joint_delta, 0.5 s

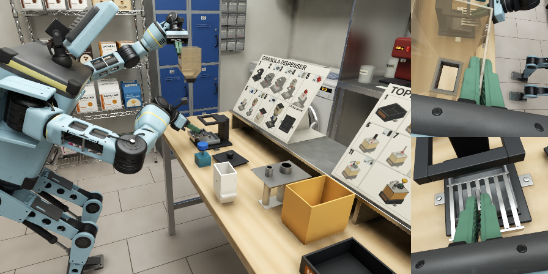R joints 99 24 -72 104 -157 79 65, 641 -52 74, 79 12 -60, 16 -99 1, 5. L joints 133 33 -50 43 -68 111 -59, 619 269 366, 0 -74 -67, -100 -1 1, 3. Torso joints 329. Base. Camera 438 -1143 542, 20 89 -41, 98 -22 0

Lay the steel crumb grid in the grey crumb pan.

R515472491409504439483495 L500501501502501499500497 B500500500
